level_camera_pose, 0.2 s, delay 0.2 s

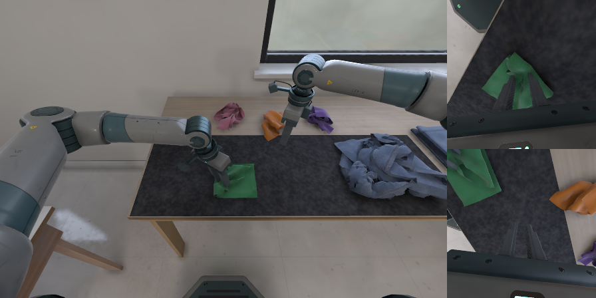R 228 498 482, 0 100 0, 49 0 87, 20. L -3 601 365, 25 97 0, -75 20 64, 30. Base. Head 0 49. Camera 629, 0 75 66, 100 0 0
R557624370500600500549500587020 L499650341525597500425520564030 B500500500 E500500

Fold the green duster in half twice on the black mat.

L498646342518598500424514564030
